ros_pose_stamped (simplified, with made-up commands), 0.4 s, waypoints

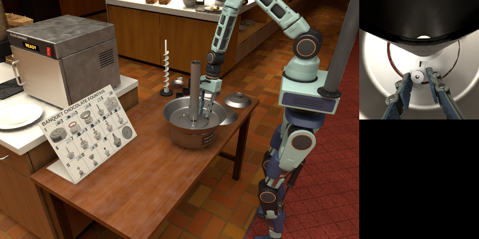R 440 57 139, 8 21 -97, 94 -34 0, 31. Base. Camera 151 1313 923, 27 -80 -54, -95 -33 1
pose: {position: {x: 0.4400, y: 0.0573, z: 0.1390}, orientation: {x: -0.815, y: -0.569, z: -0.094, w: 0.064}}
gripper: {position: 0.0309}
base: {forward: 0.0000, left: 0.0000, turn_left: 0.000}

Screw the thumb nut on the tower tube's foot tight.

pose: {position: {x: 0.4421, y: 0.0564, z: 0.1391}, orientation: {x: -0.714, y: -0.691, z: -0.082, w: 0.078}}
base: {forward: 0.0001, left: 0.0001, turn_left: 0.000}
